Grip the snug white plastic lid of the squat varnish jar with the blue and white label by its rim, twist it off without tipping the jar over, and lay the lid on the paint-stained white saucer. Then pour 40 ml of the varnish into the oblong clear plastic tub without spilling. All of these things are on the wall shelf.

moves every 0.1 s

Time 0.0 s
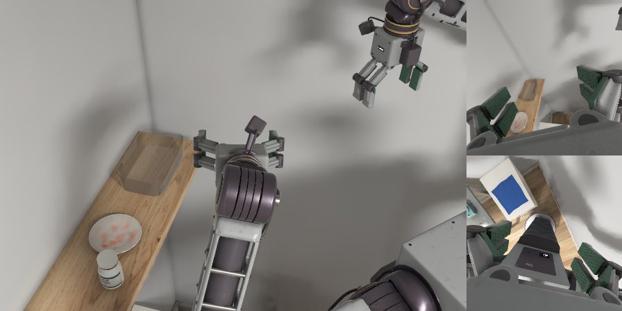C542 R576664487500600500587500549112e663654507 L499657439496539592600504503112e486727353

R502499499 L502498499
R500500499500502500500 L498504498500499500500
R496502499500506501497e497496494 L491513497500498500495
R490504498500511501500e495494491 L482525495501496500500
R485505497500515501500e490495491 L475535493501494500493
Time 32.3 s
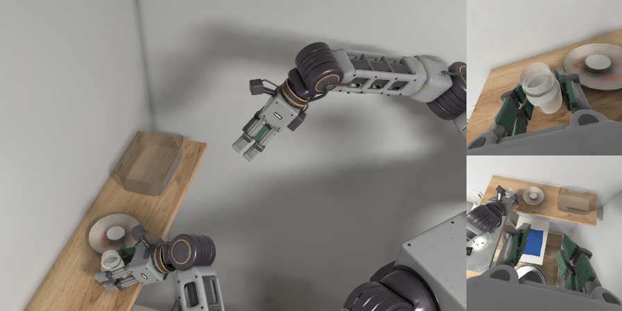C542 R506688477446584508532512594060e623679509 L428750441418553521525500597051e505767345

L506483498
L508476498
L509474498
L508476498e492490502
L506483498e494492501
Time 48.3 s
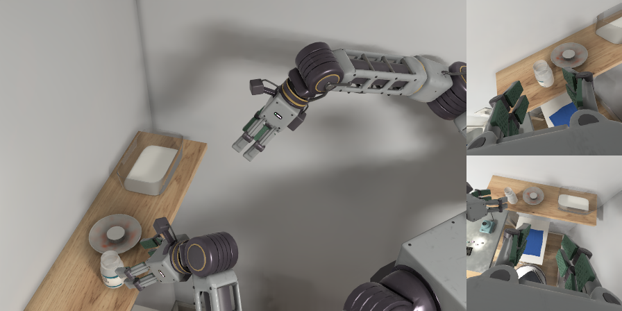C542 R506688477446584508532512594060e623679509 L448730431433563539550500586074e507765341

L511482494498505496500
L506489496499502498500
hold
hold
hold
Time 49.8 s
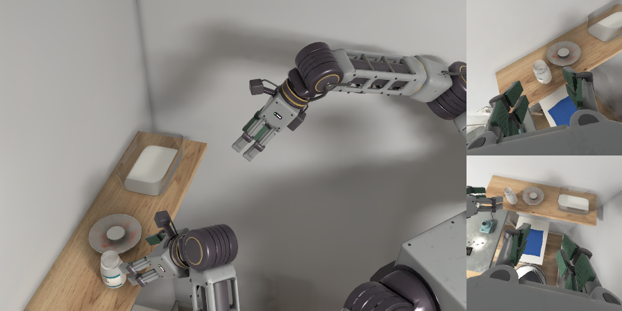C542 R506688477446584508532512594060e623679509 L451726429437567540554500584074e504763342

hold
hold
hold
hold
hold
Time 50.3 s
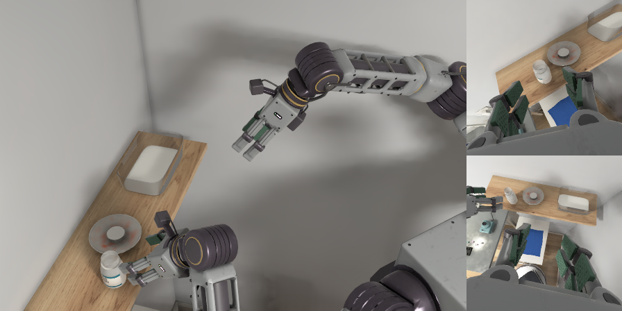C542 R506688477446584508532512594060e623679509 L451726429437567540554500584074e504763342

hold
hold
hold
hold
hold
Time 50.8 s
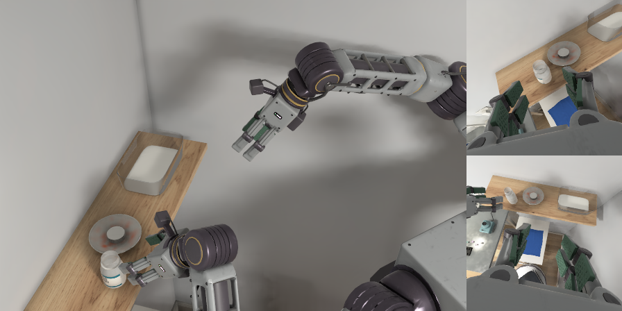C542 R506688477446584508532512594060e623679509 L451726429437567540554500584074e504763342

done
